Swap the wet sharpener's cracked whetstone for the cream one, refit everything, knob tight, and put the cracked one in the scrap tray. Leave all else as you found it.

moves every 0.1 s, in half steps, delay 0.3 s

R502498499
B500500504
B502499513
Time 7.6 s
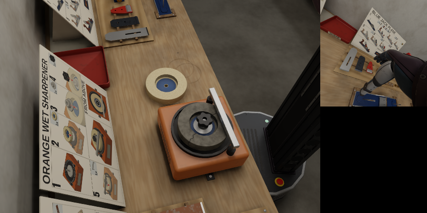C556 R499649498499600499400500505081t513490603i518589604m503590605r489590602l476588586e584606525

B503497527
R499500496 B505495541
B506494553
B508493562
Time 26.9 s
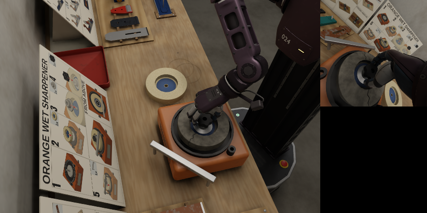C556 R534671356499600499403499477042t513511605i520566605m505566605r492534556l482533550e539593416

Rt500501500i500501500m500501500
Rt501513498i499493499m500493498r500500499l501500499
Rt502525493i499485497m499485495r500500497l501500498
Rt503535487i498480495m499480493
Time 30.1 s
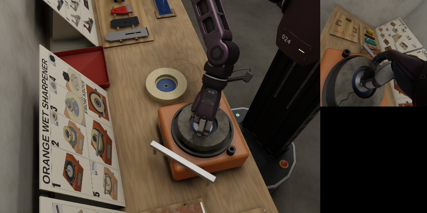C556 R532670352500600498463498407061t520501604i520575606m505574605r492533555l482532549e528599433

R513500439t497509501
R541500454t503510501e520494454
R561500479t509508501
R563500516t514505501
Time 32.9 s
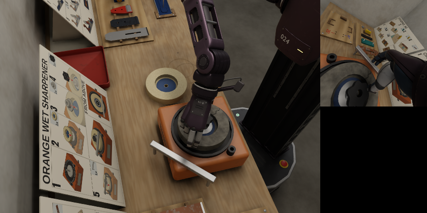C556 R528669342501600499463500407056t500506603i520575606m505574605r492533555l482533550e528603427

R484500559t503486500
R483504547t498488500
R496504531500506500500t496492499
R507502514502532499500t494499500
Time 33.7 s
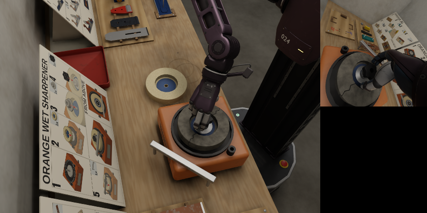C556 R533669356501600499444500417061t514501604i520575606m505574605r492533555l482533550e528598434

R503500498500574500500e539478439
R503498498501546502500
R502498499501518502500
hold
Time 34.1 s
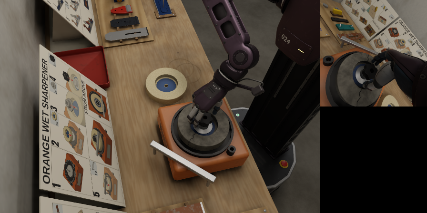C556 R534669356500600499409500458058t513504604i520575606m505574605r492533555l482533550e534595423

hold
hold
R504500499t500506500i500496500m500495500
hold
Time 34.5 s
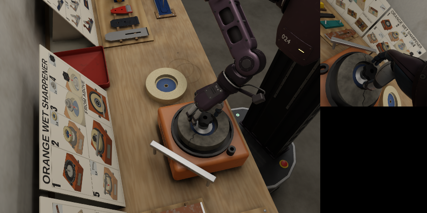C556 R534669357500600499406499466058t513504604i520575606m505574605r492533555l482533550e535594421

Rt500506500i500496500m500495500
Rt500505500i500496500m500495500
Rt500505500i500495500m500495500
Rt500504500i500495500m500495500
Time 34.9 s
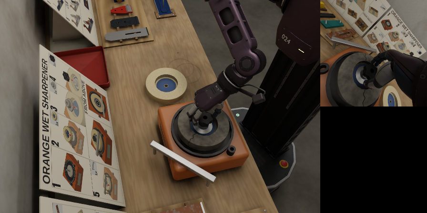C556 R534669357500600499406499466049t513509604i520571606m505570605r492533555l482533550e535595421

Rt500504500i500495500m500495500
Rt500504500i500495500m500495500
Rt499500500i500499500m501500500
Rt500507499i499496499m500497499l500500499
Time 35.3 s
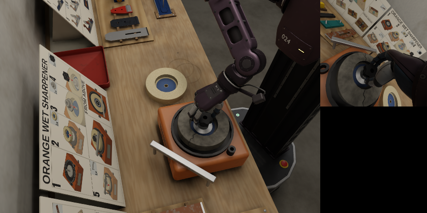C556 R534669356500600499406499466037t513514604i520565606m505563606r492533555l482533550e535595421

Rt501516497i499492498m500492497r500500498l501500498
Rt502522495i499488498m499489497
R502500499500482500500r500500497l501500498
R503500498500450500500t502522495i499488498m500489497l501500498
R503500498500422500500r500500498
R504500499500412500500t502522494r500500498l500500498
R504500499500412500500e475510560
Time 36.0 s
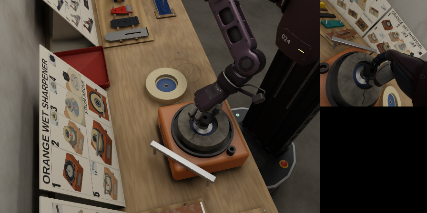C556 R534669356500600499408499462034t513516604i520564605m505562605r492533553l483533548e535595421

R504500499500414500500r500500498l500500498
R504500499500414500500
R504500499500418500500
R503496498497432499500r499501499l500501499
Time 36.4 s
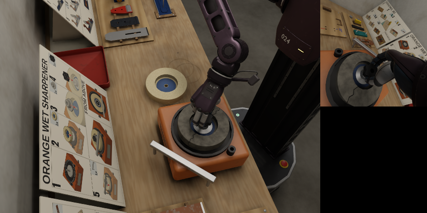C556 R533669356500600499449500414034t513517604i520564605m505562605r492533550l483533546e528597435

R503486498498460501500e483532518
R498476501500488500500e489516517
R483472511500510500500
R468476521500524500500r500501499l500501499
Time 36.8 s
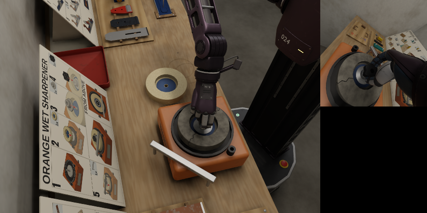C556 R533669355501600499495499400034t512516604i520563605m505562605r492533549l482533544e526600439

R453486531501532502500
R448494534501536502500
R445498534500536500500
R445500534500536500500
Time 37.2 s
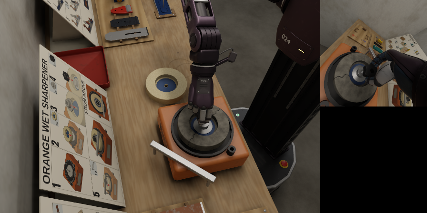C556 R528664358501600499491499400034t513516604i520563605m506562605r492534548l482534543e525600446

R445504534501536502500
R449512531501536502500
R457534529500530500500r500501499
R465556523500524500500e484544513
